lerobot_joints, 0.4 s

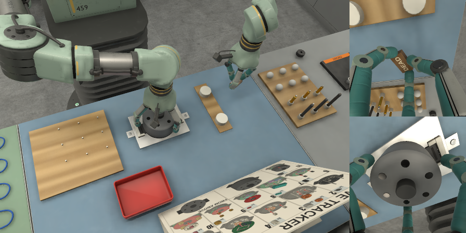R joints 100 1 -103 82 -107 95 22, 486 71 49, 0 -1 -100, -88 -48 1, 116, tips 0 -66 147, 57 33 147, -57 33 147. L joints 100 63 -95 108 -122 112 -151, 454 357 80, 0 0 -100, -94 -35 -1, 26, tips 0 7 146, 27 -12 148, -26 -11 148. Torso joints 253. Base. Camera 845 -93 721, -44 27 -86, 40 91 8
{"right_j1.pos": 99.8, "right_j2.pos": 1.0, "right_j3.pos": -102.6, "right_j4.pos": 82.5, "right_j5.pos": -107.3, "right_j6.pos": 95.1, "right_j7.pos": 21.8, "right_grip.pos": 82, "right_thumb_x.pos": 0.0, "right_thumb_y.pos": -66.2, "right_thumb_z.pos": 146.6, "right_index_x.pos": 56.7, "right_index_y.pos": 32.9, "right_index_z.pos": 146.7, "right_middle_x.pos": -57.2, "right_middle_y.pos": 32.8, "right_middle_z.pos": 146.8, "left_j1.pos": 99.5, "left_j2.pos": 63.0, "left_j3.pos": -95.0, "left_j4.pos": 108.1, "left_j5.pos": -122.0, "left_j6.pos": 112.0, "left_j7.pos": -151.1, "left_grip.pos": 19, "left_thumb_x.pos": 0.0, "left_thumb_y.pos": 6.6, "left_thumb_z.pos": 145.6, "left_index_x.pos": 26.7, "left_index_y.pos": -12.0, "left_index_z.pos": 147.9, "left_middle_x.pos": -25.6, "left_middle_y.pos": -11.1, "left_middle_z.pos": 148.0, "t1.pos": 253.3, "forward.pos": 0.0, "left.pos": 0.0, "turn_left.pos": 0.0}

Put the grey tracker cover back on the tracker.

{"right_j1.pos": 104.8, "right_j2.pos": 2.6, "right_j3.pos": -100.7, "right_j4.pos": 83.9, "right_j5.pos": -104.5, "right_j6.pos": 98.7, "right_j7.pos": 19.8, "right_grip.pos": 82, "right_thumb_x.pos": 0.0, "right_thumb_y.pos": -67.0, "right_thumb_z.pos": 146.6, "right_index_x.pos": 57.2, "right_index_y.pos": 32.5, "right_index_z.pos": 146.7, "right_middle_x.pos": -57.8, "right_middle_y.pos": 33.3, "right_middle_z.pos": 146.6, "left_j1.pos": 98.3, "left_j2.pos": 58.3, "left_j3.pos": -93.1, "left_j4.pos": 105.0, "left_j5.pos": -121.3, "left_j6.pos": 113.6, "left_j7.pos": -140.2, "left_grip.pos": 8, "left_thumb_x.pos": 1.0, "left_thumb_y.pos": 3.6, "left_thumb_z.pos": 144.4, "left_index_x.pos": 5.6, "left_index_y.pos": -7.9, "left_index_z.pos": 140.3, "left_middle_x.pos": -4.7, "left_middle_y.pos": -6.4, "left_middle_z.pos": 140.2, "t1.pos": 253.4, "forward.pos": 0.1, "left.pos": -0.1, "turn_left.pos": 0.0}
